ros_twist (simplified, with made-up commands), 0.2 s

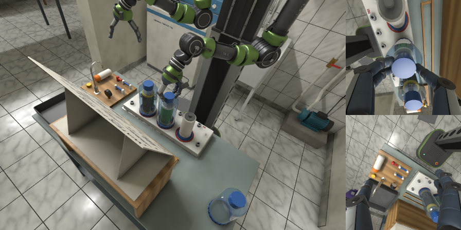R 319 -419 305, 0 0 -100, -61 79 0, 126, tips 0 -75 145, 12 74 146, -12 74 146. L 437 -23 228, -1 0 -100, 96 -28 -1, 40, tips 0 31 145, 12 -27 146, -12 -26 147. Base. Camera 907 275 750, -57 -32 -76, -60 79 12

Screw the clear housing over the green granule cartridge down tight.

right_twist: {linear: {x: 0.000, y: 0.000, z: 0.000}, angular: {x: 0.00, y: 0.00, z: 0.00}}
right_gripper: {position: 0.126}
right_thumb: {thumb_x: 0.000, thumb_y: 0.000, thumb_z: 0.000}
right_index: {index_x: 0.000, index_y: 0.000, index_z: 0.000}
right_middle: {middle_x: 0.000, middle_y: 0.000, middle_z: 0.000}
left_twist: {linear: {x: -0.001, y: -0.002, z: 0.000}, angular: {x: -0.01, y: -0.01, z: -0.28}}
left_gripper: {position: 0.025}
left_thumb: {thumb_x: 0.000, thumb_y: 0.000, thumb_z: 0.000}
left_index: {index_x: 0.000, index_y: 0.000, index_z: 0.000}
left_middle: {middle_x: 0.000, middle_y: 0.000, middle_z: 0.000}
cmd_vel: {linear: {x: 0.000, y: 0.000}, angular: {z: 0.00}}
